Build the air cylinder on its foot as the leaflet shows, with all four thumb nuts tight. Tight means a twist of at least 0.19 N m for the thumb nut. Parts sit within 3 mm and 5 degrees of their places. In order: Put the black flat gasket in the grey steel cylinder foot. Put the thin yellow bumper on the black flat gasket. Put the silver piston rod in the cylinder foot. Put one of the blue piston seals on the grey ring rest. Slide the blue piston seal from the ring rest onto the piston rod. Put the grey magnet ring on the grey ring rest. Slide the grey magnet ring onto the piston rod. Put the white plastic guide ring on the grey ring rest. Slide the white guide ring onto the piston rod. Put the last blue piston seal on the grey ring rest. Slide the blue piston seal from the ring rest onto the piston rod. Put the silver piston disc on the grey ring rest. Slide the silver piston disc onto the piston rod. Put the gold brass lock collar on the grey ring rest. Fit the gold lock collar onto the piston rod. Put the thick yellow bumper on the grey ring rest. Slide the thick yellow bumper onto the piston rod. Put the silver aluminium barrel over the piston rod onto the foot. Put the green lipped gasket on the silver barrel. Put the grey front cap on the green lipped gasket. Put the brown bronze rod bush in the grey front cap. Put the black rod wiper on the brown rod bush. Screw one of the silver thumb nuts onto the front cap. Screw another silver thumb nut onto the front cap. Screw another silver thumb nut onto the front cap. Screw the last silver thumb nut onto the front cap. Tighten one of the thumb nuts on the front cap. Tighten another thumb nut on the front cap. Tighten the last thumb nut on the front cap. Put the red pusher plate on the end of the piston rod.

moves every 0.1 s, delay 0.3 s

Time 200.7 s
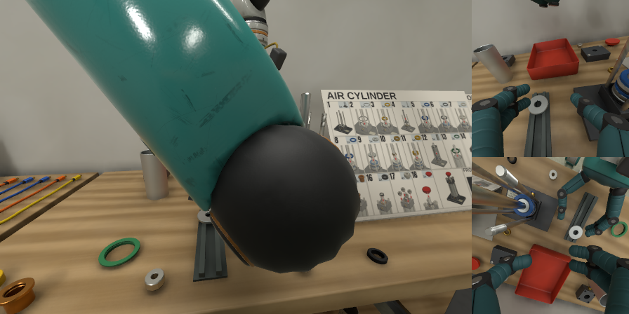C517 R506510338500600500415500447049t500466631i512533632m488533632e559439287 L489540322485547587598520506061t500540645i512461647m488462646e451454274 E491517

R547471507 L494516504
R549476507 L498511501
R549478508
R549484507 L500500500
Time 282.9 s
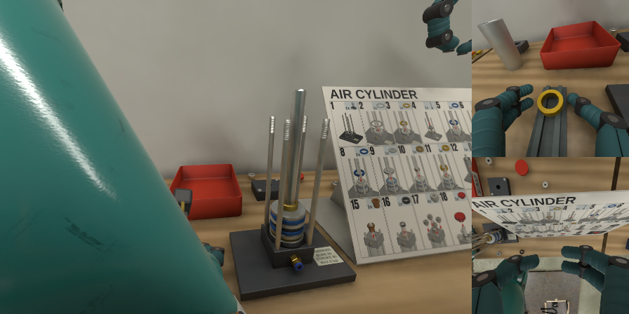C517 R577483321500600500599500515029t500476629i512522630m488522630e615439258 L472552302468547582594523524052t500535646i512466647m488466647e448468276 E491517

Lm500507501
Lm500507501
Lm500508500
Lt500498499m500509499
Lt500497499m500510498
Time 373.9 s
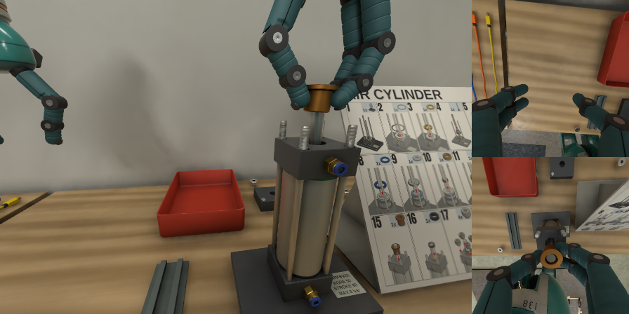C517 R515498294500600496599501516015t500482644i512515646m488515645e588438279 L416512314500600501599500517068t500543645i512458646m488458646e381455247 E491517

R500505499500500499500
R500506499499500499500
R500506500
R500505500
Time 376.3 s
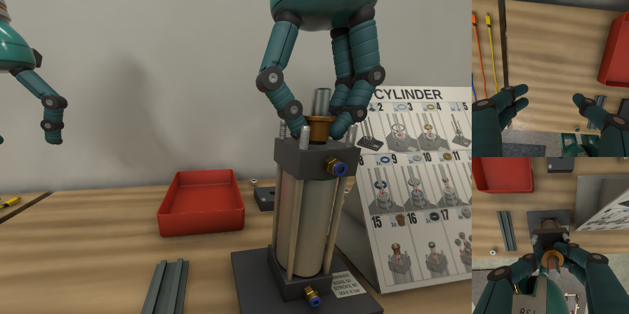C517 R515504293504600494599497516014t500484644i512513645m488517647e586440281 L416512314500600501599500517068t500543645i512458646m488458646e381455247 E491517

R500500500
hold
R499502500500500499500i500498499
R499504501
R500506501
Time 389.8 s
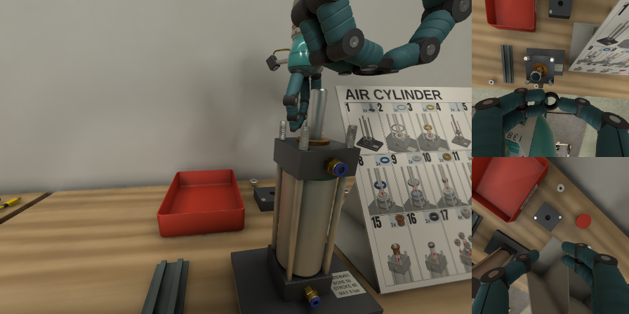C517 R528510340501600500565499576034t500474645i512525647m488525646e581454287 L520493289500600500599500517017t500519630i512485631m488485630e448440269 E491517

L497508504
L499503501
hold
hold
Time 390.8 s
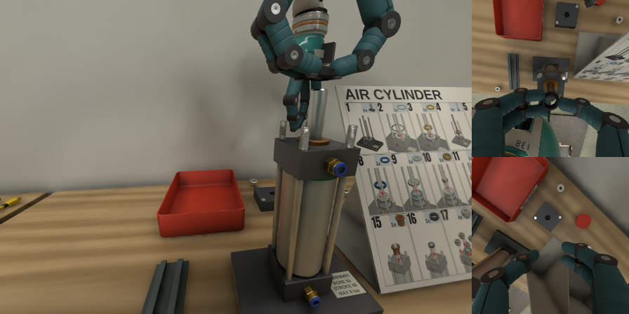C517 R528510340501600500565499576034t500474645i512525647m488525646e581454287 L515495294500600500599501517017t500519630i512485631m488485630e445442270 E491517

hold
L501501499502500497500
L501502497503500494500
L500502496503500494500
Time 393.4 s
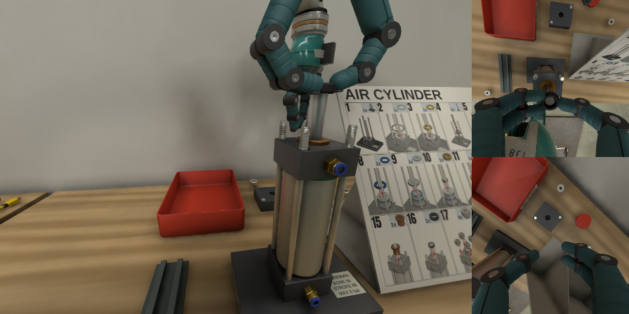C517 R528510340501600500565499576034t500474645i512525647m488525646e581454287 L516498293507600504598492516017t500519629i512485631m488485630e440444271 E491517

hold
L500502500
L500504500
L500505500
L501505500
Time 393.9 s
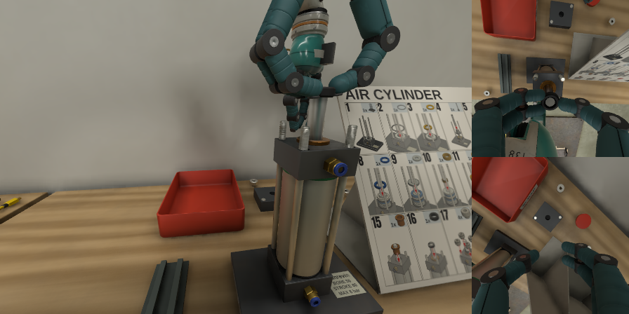C517 R528510340501600500565499576034t500474645i512525647m488525646e581454287 L516499293507600504598492516017t500519629i512485631m488485630e440445271 E491517

L501505500
L500505500
L500506500
L500506500
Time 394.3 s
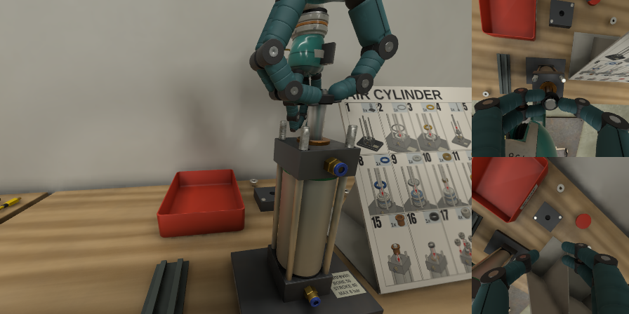C517 R528510340501600500565499576034t500474645i512525647m488525646e581454287 L516501293507600504598492516017t500519629i512485631m488485630e440446272 E491517

L499505499
L499505500
L500505501
L500505500
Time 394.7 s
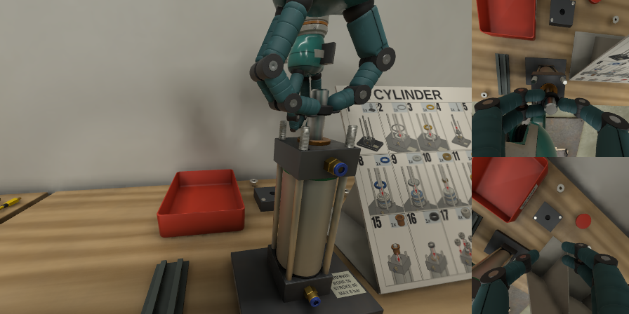C517 R528510340501600500565499576034t500474645i512525647m488525646e581454287 L516503293507600504598492517017t500519629i512485631m488485630e439447272 E491517

L500505500
L500506501
L500506500
L500505500
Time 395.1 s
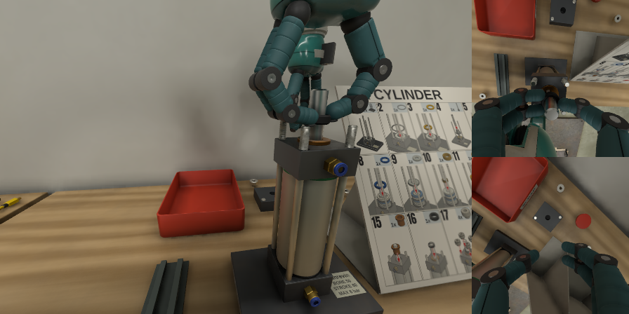C517 R528510340501600500565499576034t500474645i512525647m488525646e581454287 L516506293507600504598492517017t500519629i512485631m488485630e439448272 E491517

L500505500
L500506499
L500505499
hold
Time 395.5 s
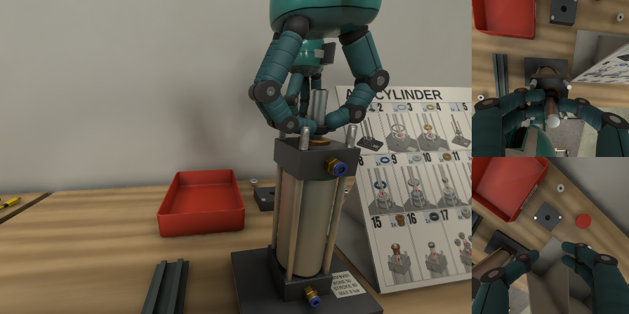C517 R528510340501600500565499576034t500474645i512525647m488525646e581454287 L516508294507600504598492517017t500519629i512485631m488485630e439449273 E491517

hold
L500500500
hold
hold
hold
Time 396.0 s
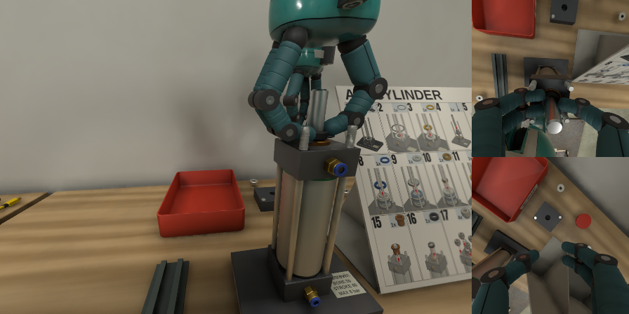C517 R528510340501600500565499576034t500474645i512525647m488525646e581454287 L516509294507600504598492517017t500519629i512485630m488485630e439450273 E491517

Rm500499500 Lt500496499i500504499
Lt500498499i500502499m500501499
L500501500t500501500i500499500m500499500
Lt500502500i500498500m500498500
Lt500503500i500497500m500497500
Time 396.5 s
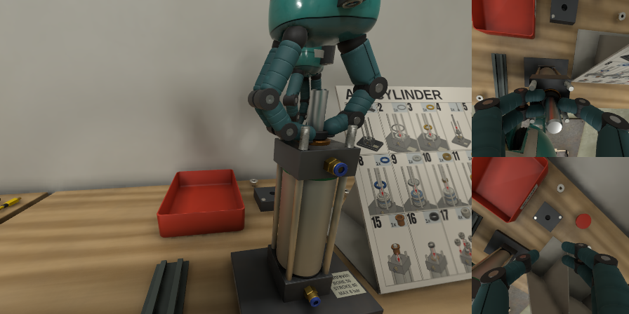C517 R528510340501600500565499576033t500474645i512525647m488525646e581454287 L516509294507600504598492516017t500519629i512485631m488485630e439450273 E491517

Lt500504500i500496500m500496500
Li500496500m500496500
Lt500501500m500496501
Li500497501
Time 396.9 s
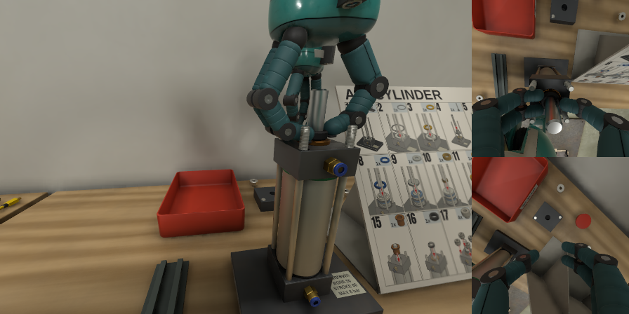C517 R528510340501600500565499576033t500474645i512525647m488524646e581454287 L516509294507600504598492516022t500522629i512483630m488483630e439450273 E491517

Li500497501m500497501
Li500499501
Lm500497501
Li500501500
L500497500m500497502
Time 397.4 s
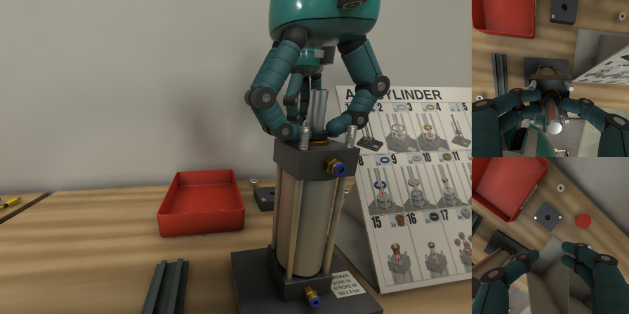C517 R528510340501600500565499576033t500474645i512525647m488524646e581454287 L516509294507600504598492517027t500523629i512479631m488481629e439450273 E491517

L501492500
L501487500
L501486500
L500485500m500501500
R500499500 L499482500i500499500m500501499
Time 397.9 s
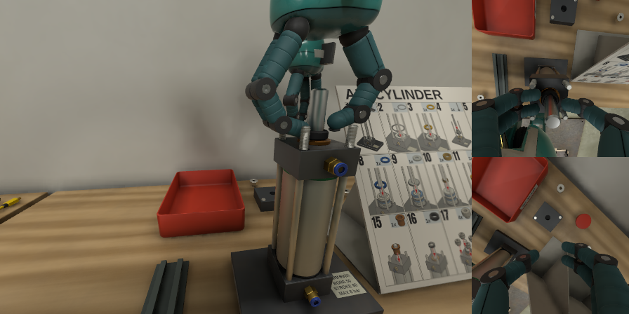C517 R528510340501600500565499576033t500474645i512525647m488524646e581454287 L516506294507600504598492516028t500523629i512480631m488478631e439448272 E491517

R499491498 L499480500t500499500
R497482495 L498479500
R496475493 L496478500
R497471491500501500500 L492479500
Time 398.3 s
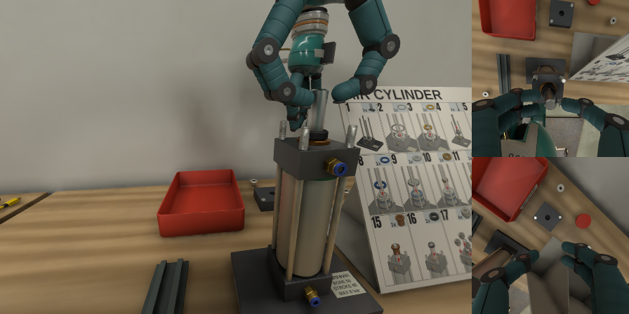C517 R528508340501600500565499576033t500474645i512525647m488524646e581453287 L516498293507600504598492517027t500523629i512479631m488479631e440445271 E491517

R497464488500502500500 L483486501
R496458484500502500500 L474495502
R494455481500502500500 L468503503
R493453479499502500500 L466508503
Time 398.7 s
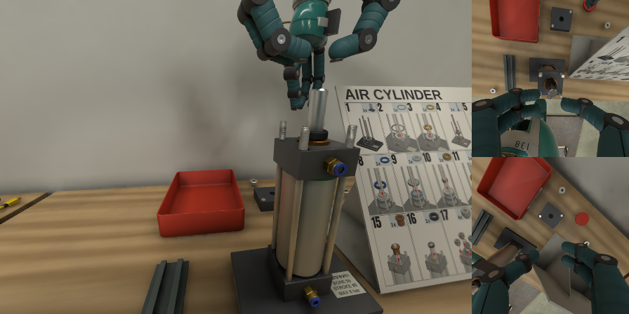C517 R526495336500600501566499575033t500474645i512525647m488524646e581447286 L512490294507600504598492517027t500522629i512479631m488479630e436441270 E491517

R494453479499502500500 L464511502
R495454478500502499500e495468486 L463511502
R493454475500503499500e493460481 L462513502
R491453473500503500500e492461479 L461516502
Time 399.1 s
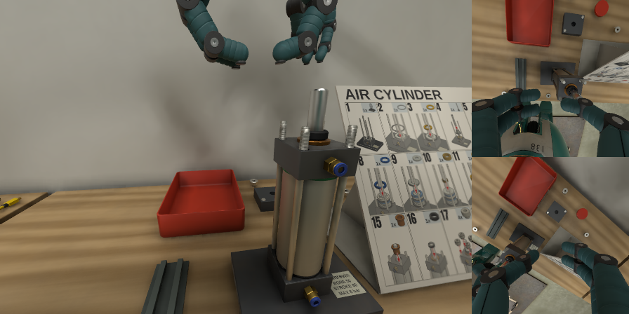C517 R524475327500600500568500573033t500474645i512525647m488524646e580438282 L497493295508600504598492516027t500522629i512479631m488479630e423443268 E491517

R490457469499502500500e493467479 L461519503
R490462464499502500500e495471479 L462520504
R490474458500503500500e502474477 L464521503
R490487453500503500500e509481479 L467521501
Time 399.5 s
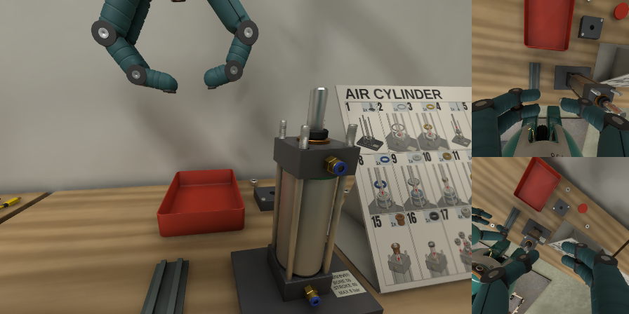C517 R520455315501600501571499571033t500474645i512525647m488524646e577422274 L480499296508600504598492517027t500522629i512479631m488479630e407448265 E491517

R491506452499503500500e513491486 L471520501
R492522454499503500500e516498491 L474517501
R494535461e517502494 L478514502
R495543468499503500500 L483513501
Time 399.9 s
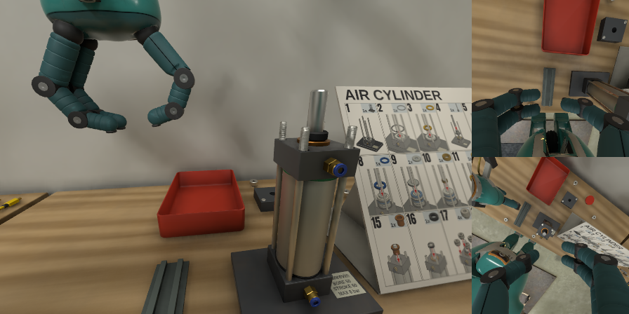C517 R516450295501600501574499567033t500474645i512525647m488524646e580414265 L466509297508600504598492516027t500522629i512479631m488479630e396453260 E491517

R496545473 L490506501
R496548478500503501500
R496551481499503501500
R496552484499503500500
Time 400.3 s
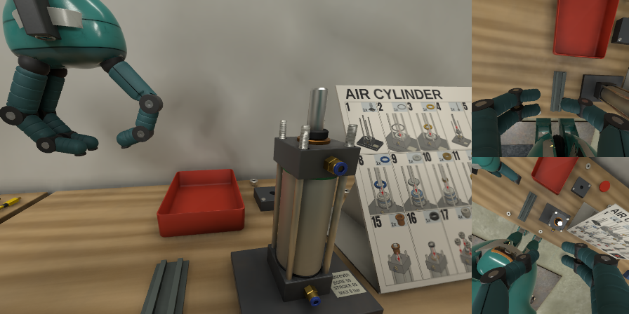C517 R513467280501600501576499564033t500474645i512525647m488524646e586415264 L458513297507600504598492516027t500522629i512479631m488479630e390456256 E491517

R497551488500502500500
R498548491500502501500
R500550491500503501500
R501553491500503500500e491513514
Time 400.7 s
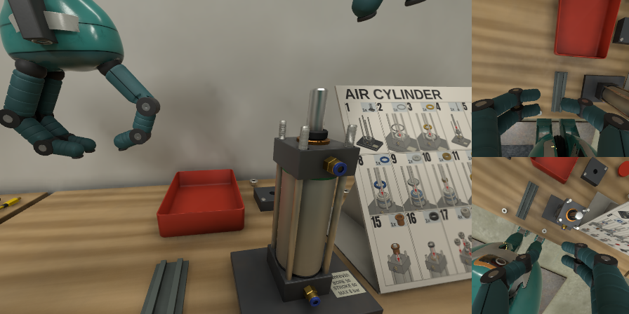C517 R512489273501600500579499561033t500474645i512525647m488524646e585420269 L458514297507600504598492517027t500522629i512479631m488479630e390456256 E491517

R500554492500502500500e487515516 L500501500
R498552492500502500500e484518518
R498551492500502501500e482521519
R499547492500502501500
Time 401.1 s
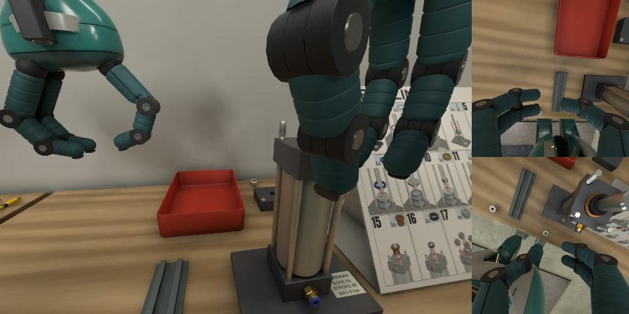C517 R512512269501600500581499558033t500474645i512525647m488524646e581427276 L458514297507600504598492516027t500522629i512479631m488479630e390456256 E491517

R500543493
R501539495501501500500
R500535496501501500500
R498530497500502500500e487519509
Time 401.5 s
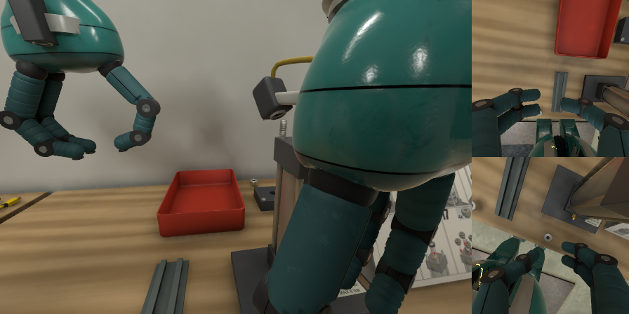C517 R511532266501600500583500556033t500474645i512525647m488524646e573436284 L458514297507600504598492517027t500522629i512479631m488479630e390456256 E491517

R498524498e490516507 L500500500
R500520500e494514505
R501514500e497510504
hold
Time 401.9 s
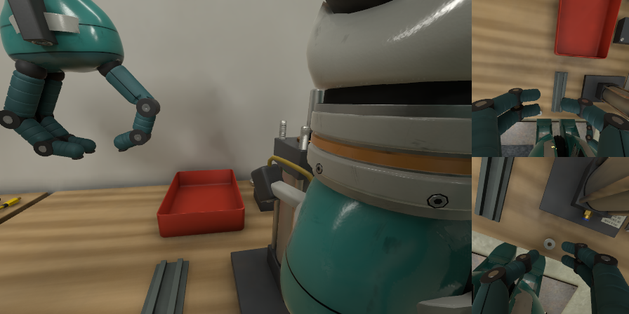C517 R511546265501600500584499554033t500474645i512525647m488524646e568446288 L458514297507600504598492516027t500522629i512479631m488479630e390456256 E491517

hold
hold
hold
hold
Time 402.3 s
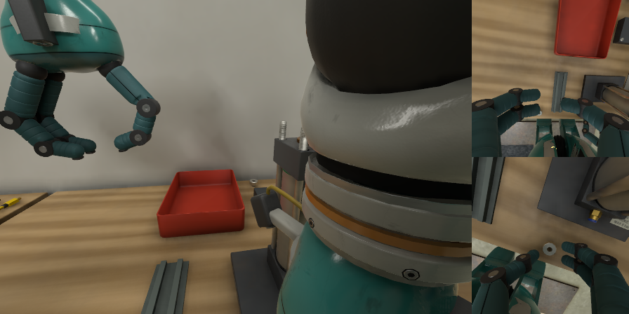C517 R511550265501600500584499554033t500474645i512525647m488524646e567448289 L458514297507600504598492517027t500522629i512479631m488479630e390456256 E491517

R500499499
R500498499
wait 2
R500501500
R499505500
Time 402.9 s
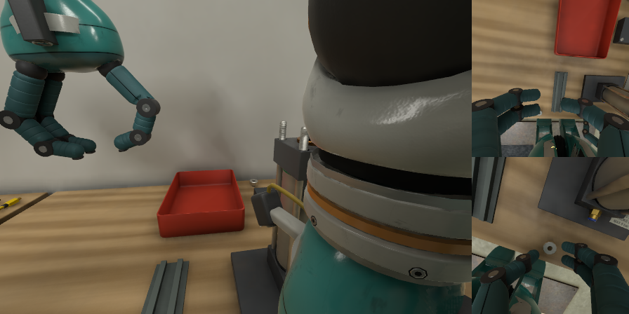C517 R511549264501600500584499554033t500474645i512525647m488524646e567448289 L458514297507600504598492517027t500522629i512479631m488479630e390456256 E491517

R498509499500500501500
R498510499
R499509499
R499508500
R500506500
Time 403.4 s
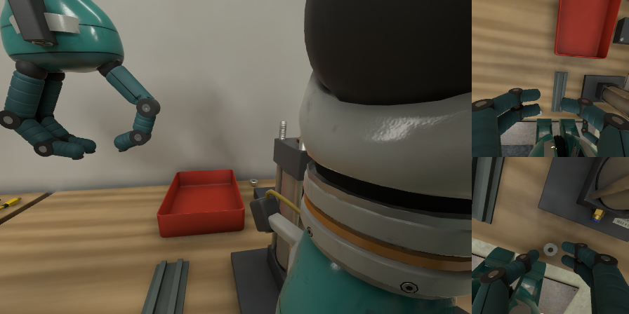C517 R510552264500600500584500554033t500474645i512525647m488524646e566450290 L458514297507600504598492517027t500522629i512479631m488479630e390456256 E491517

R500503501
hold
hold
hold
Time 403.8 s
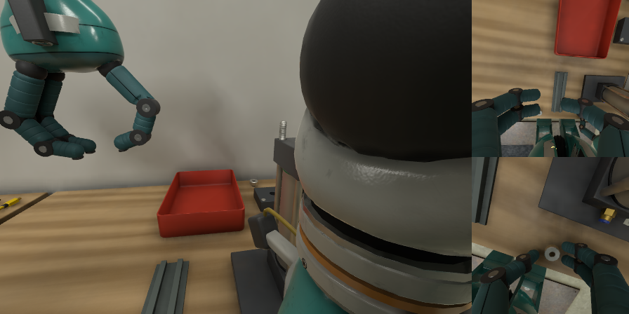C517 R510555264500600500584500554033t500474645i512525647m488524646e565453290 L458514297507600504598492517027t500522629i512479631m488479630e390456256 E491517

R500501499t500505500i500495500m500496500
hold
R500501499i500495500m500496500
Rt500505500i500495500m500496500
Ri500495500m500496500
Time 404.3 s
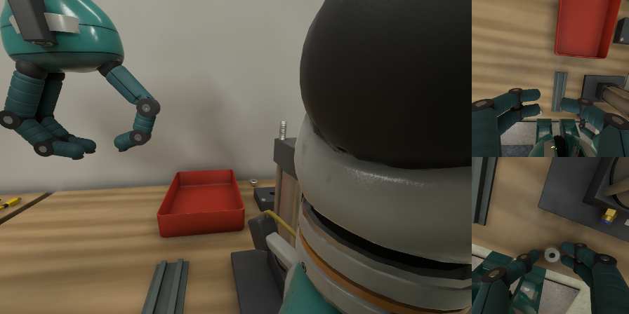C517 R510555264500600500584500554027t500478645i512522647m488522646e565453290 L458514297507600504598492517027t500522629i512479631m488479630e390456256 E491517

Rt500504500i500494500m500496500
Rt500504500i500494500m500496500
Rt500499500i500499499m500495500
Rt500501500i500498499m500499500
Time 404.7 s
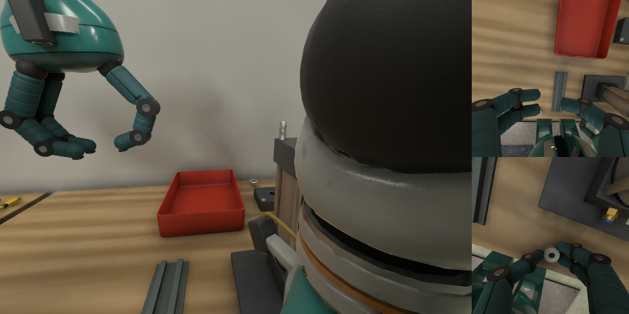C517 R510555264500600500584500554018t500482645i512517647m488518646e565453290 L458514297507600504598492517027t500522629i512479631m488479630e390456256 E491517

Rt500505498i500495498m500498499
Rt500508497i500494498m500498498
Rm500497498
R500500500499501500500m500496499
